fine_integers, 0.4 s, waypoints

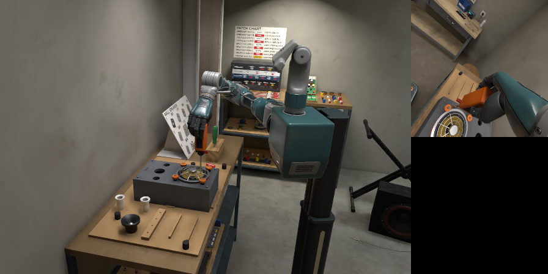R 366 -135 351, 9 -1 -100, 38 92 2, 36, tips 16 21 125, 21 71 125, 3 72 125, -13 69 120, -28 69 109. Base. Camera 469 1100 836, -9 -92 -37, -100 8 2
36557,-13491,35112,5931,29936,93,3610,1600,2065,12471,2083,7146,12476,348,7204,12544,-1317,6945,12027,-2754,6901,10928,0,0,0

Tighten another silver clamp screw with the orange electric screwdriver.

35859,-13277,34273,4850,30214,84,2081,1383,5356,11376,2034,5370,11958,372,6352,12320,-1218,6362,11881,-2746,6887,10926,5,12,0
